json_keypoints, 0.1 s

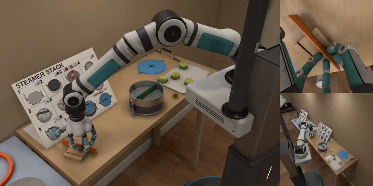R 301 627 918, 0 0 -100, -81 -58 0, 96, tips 0 -119 127, 16 -5 147, 15 20 147, -15 20 147, -15 -5 147. Base. Camera -522 874 1763, 68 -44 -58, -55 -83 -2
{"arm": {"points": [300.8, 626.8, 1037.8, 348.2, 660.5, 917.7, 253.5, 592.8, 917.8], "thumb": [0.0, -119.1, 126.6], "index": [15.7, -5.4, 147.1], "middle": [14.6, 20.1, 146.8], "ring": [-14.6, 19.8, 147.0], "little": [-15.2, -5.1, 146.7]}, "base": [0.0, 0.0, 0.000]}

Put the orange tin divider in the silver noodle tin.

{"arm": {"points": [300.8, 626.8, 1037.9, 344.9, 658.2, 917.9, 256.8, 595.2, 917.9], "thumb": [0.0, -119.0, 126.7], "index": [8.8, -3.5, 146.1], "middle": [11.6, 15.2, 147.8], "ring": [-10.6, 14.9, 147.9], "little": [-9.3, -3.2, 145.7]}, "base": [-0.1, 0.1, 0.000]}
